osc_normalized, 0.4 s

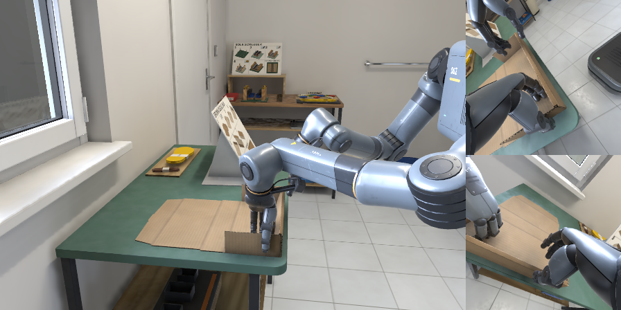R 537 -65 84, 0 8 -100, 99 -12 -1, 47, tips 18 20 123, 28 93 125, 6 74 124, -16 80 121. L 562 128 26, 0 26 -96, -2 96 26, 48, tips 18 -15 124, 26 -77 125, 6 -82 124, -16 -82 121. Base. Camera 515 919 489, 15 -94 -29, -99 -16 -1

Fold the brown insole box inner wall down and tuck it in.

[-0.038, 0.102, -0.130, 0.173, -0.010, 0.184, 0.09, 0.000, 0.000, 0.000, -0.012, -0.101, 0.001, 0.000, 0.006, -0.003, 0.000, 0.000, 0.000, 0.000, 0.000, 0.000, 0.000, 0.000, 0.000, -0.48, -0.007, 0.018, 0.003, 0.000, -0.022, -0.005, 0.000, -0.007, 0.009, 0.000, 0.000, 0.000, 0.000, 0.000, 0.000]
